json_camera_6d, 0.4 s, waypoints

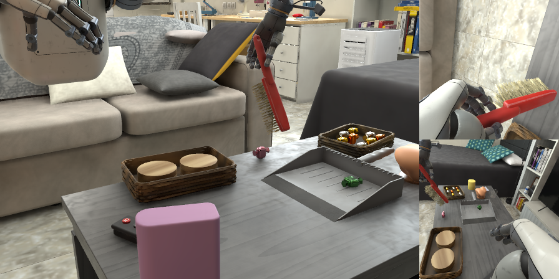R -250 -167 701, 9 69 72, 100 -5 -7, 96, tips 15 -12 123, 21 106 124, 4 106 125, -13 107 122, -28 104 102. L 153 -211 1137, -32 90 -31, 14 -27 -95, 16, tips 21 -36 123, 24 -70 125, 4 -64 122, -12 -79 122, -28 -81 109. Camera 427, -1 -95 -32
{"right": {"position": [-0.250, -0.167, 0.701], "rotation": [0.011, -0.726, 0.688, 0.996, -0.055, -0.073], "gripper": 0.096, "thumb": [0.015, -0.012, 0.123], "index": [0.021, 0.106, 0.124], "middle": [0.004, 0.106, 0.125], "ring": [-0.013, 0.107, 0.122], "little": [-0.028, 0.104, 0.102]}, "left": {"position": [0.153, -0.211, 1.137], "rotation": [0.936, 0.350, 0.042, 0.144, -0.272, -0.951], "gripper": 0.016, "thumb": [0.021, -0.036, 0.123], "index": [0.024, -0.070, 0.125], "middle": [0.004, -0.064, 0.122], "ring": [-0.012, -0.079, 0.122], "little": [-0.028, -0.081, 0.109]}}

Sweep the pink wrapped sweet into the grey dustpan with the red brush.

{"right": {"position": [-0.250, -0.167, 0.701], "rotation": [0.011, -0.726, 0.688, 0.996, -0.055, -0.073], "gripper": 0.096, "thumb": [0.015, -0.012, 0.123], "index": [0.021, 0.106, 0.124], "middle": [0.004, 0.106, 0.125], "ring": [-0.013, 0.107, 0.122], "little": [-0.028, 0.104, 0.102]}, "left": {"position": [0.157, -0.167, 1.148], "rotation": [0.929, 0.370, 0.007, 0.117, -0.276, -0.954], "gripper": 0.001, "thumb": [0.021, -0.061, 0.111], "index": [0.023, -0.057, 0.121], "middle": [0.004, -0.054, 0.118], "ring": [-0.012, -0.079, 0.122], "little": [-0.027, -0.082, 0.109]}}
